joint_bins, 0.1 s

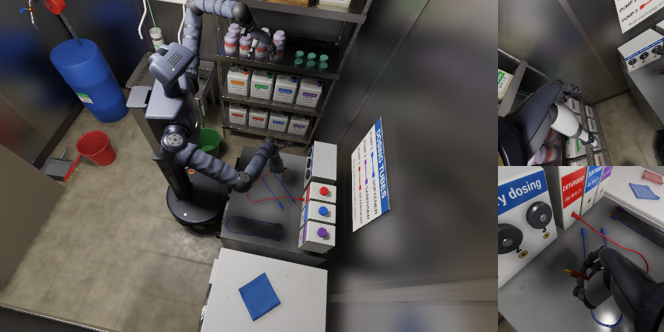R joints 72 24 -95 87 46 -91 164, 600 -120 66, 37 26 -89, 10 -96 -25, 2, tips 18 34 106, 19 58 108, 6 45 63, -10 42 56, -22 42 51. L joints -7 127 43 110 113 -75 43, 442 271 524, 0 0 -100, -100 0 0, 96, tips 15 12 123, 21 -106 124, 4 -106 125, -13 -107 122, -28 -104 102. Torso joints 778. Base. Camera 368 -807 1303, 2 49 -87, 100 1 4

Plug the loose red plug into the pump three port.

126 126 132 114 130 129 131 0 128 128 128 128 128 128 128 128 128 128 128 128 128 128 128 128 128 128 128 128 128 128 255 128 128 128 128 128 128 128 128 128 128 128 128 128 128 128 128 128 128 128
